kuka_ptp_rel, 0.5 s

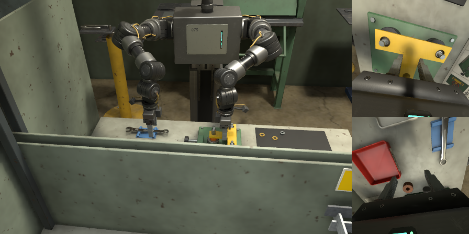R joints 109 18 -126 74 -66 26 59, 628 -240 149, 0 0 -100, -100 6 0, 72. L joints 102 3 -119 72 -67 19 66, 598 82 99, 0 1 -100, 100 -6 0, 40. Torso joints 730. Camera 1691 -21 1019, -80 -8 -60, -7 100 -4

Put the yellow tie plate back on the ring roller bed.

R: PTP_REL {A1 0.07, A2 0.15, A3 0.04, A4 0.20, A5 0.01, A6 -0.07, A7 0.04}
L: PTP_REL {A1 -0.17, A2 0.36, A3 0.21, A4 0.79, A5 0.23, A6 -0.68, A7 0.43}
L: GRIP(54.8)
